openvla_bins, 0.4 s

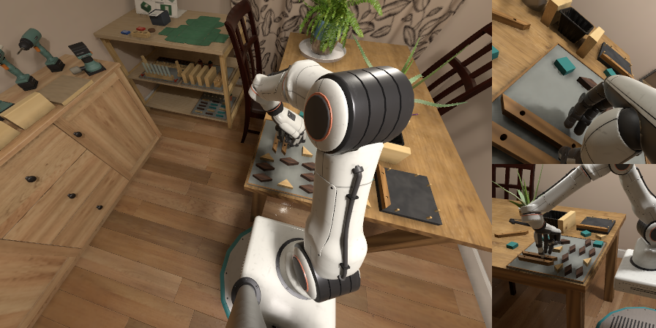R 193 -111 799, 0 53 85, 97 22 -14, 30, tips 21 41 177, 33 92 178, 9 92 178, -14 57 94, -30 55 84. Base. Camera 668, 0 -52 -85

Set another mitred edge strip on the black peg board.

128 133 136 128 128 128 57 128 128 128 128 128 128 128 128 128 128 128 128 128 128 128 128 128 128
